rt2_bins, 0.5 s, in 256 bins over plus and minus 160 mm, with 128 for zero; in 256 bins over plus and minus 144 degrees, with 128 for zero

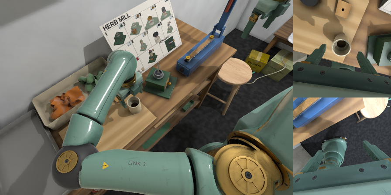R 424 -238 245, 0 0 -100, 0 -100 0, 110. L 482 311 107, 0 0 -100, 31 -95 0, 86. Base. Camera 158 376 641, 47 -19 -86, -48 -87 -7

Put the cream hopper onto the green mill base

0 128 128 128 128 128 128 0 126 129 106 128 128 128 79 128 128 128
